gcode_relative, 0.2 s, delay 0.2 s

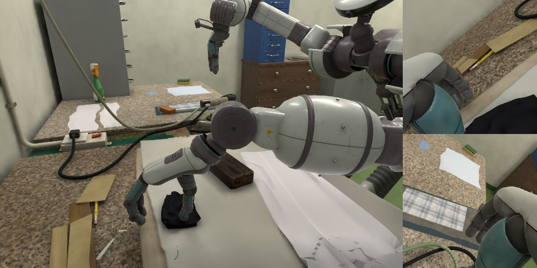R 647 -306 233, -1 1 -100, -23 -97 -1, 52, tips 22 21 153, 30 94 154, 6 94 154. L 1002 361 30, 12 -2 -99, -98 18 -13, 70, tips 21 -13 153, 30 -103 155, 6 -103 154. Camera 1053 833 402, -27 -89 -37, -96 29 -2

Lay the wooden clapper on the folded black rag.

T1 G91 G1 X0.0 Y0.0 Z0.0 A0.0 B0.0 C0.0 S52.8
T2 G91 G1 X-1.0 Y-23.4 Z6.2 A0.3 B0.3 C-2.3 S69.6
